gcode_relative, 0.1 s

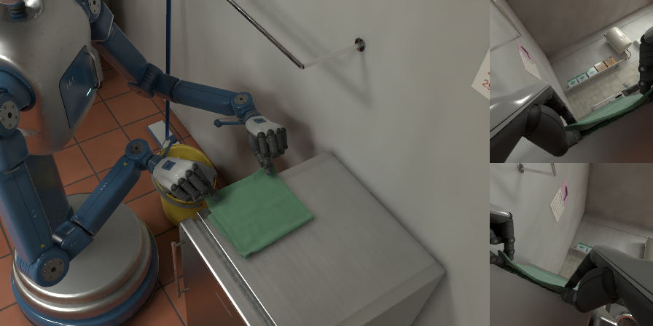R 589 -72 872, 80 -23 -55, 45 -38 81, 0, tips 22 51 177, 24 71 178, 9 64 89, -15 61 79, -31 60 72. L 739 71 883, 44 -71 -55, -38 40 -83, 0, tips 19 -46 176, 25 -66 176, 9 -64 89, -14 -61 80, -32 -59 73. Camera 846 -1044 2176, -11 65 -75, 98 22 4

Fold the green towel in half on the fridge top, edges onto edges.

G4 P0
